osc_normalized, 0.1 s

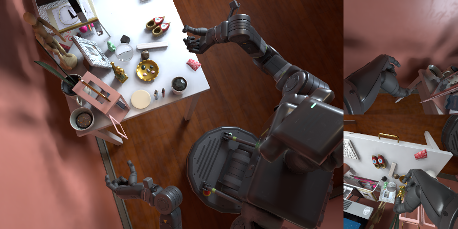R 495 -308 182, 97 24 -8, -9 0 -100, 29, tips 16 16 107, 16 78 107, 6 43 74, -10 40 66, -21 39 59. L 496 236 112, 70 -45 -55, -54 -84 0, 52, tips 15 -1 124, 15 -92 125, 6 -44 74, -10 -40 66, -21 -39 59. Camera 331 148 1005, 9 -20 -98, -91 -42 0

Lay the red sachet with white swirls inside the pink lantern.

[-0.027, -0.006, -0.075, 0.184, 0.076, -0.132, 0.38, 0.000, 0.000, 0.000, 0.000, 0.000, 0.000, 0.000, 0.000, 0.000, 0.000, 0.000, 0.000, 0.000, 0.000, 0.000, 0.000, 0.000, 0.000, 0.000, 0.000, 0.000, -0.07, 0.000, 0.000, 0.000, 0.000, 0.000, 0.000, 0.000, 0.000, 0.000, 0.000, 0.000, 0.000, 0.000, 0.000, 0.000]
